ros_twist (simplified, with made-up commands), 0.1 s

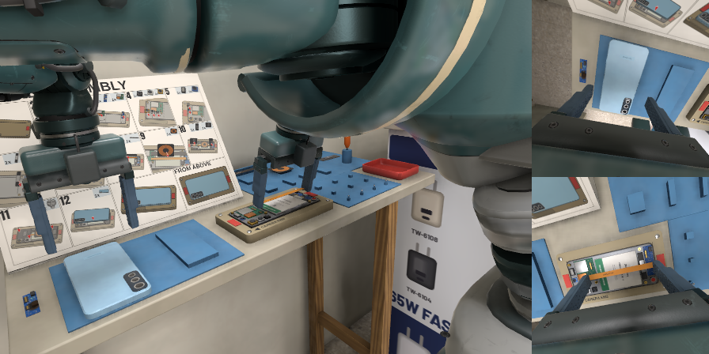R 353 17 41, 27 2 -96, 1 -100 -2, 109. L 362 341 74, 0 0 -100, 1 -100 0, 92. Base. Camera -116 395 271, 77 -56 -31, -60 -80 -6

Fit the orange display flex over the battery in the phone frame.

right_twist: {linear: {x: -0.002, y: 0.000, z: -0.014}, angular: {x: 0.00, y: 0.00, z: 0.00}}
right_gripper: {position: 0.105}
left_twist: {linear: {x: 0.000, y: 0.000, z: 0.000}, angular: {x: 0.00, y: 0.00, z: 0.00}}
left_gripper: {position: 0.092}
cmd_vel: {linear: {x: 0.000, y: 0.000}, angular: {z: 0.00}}
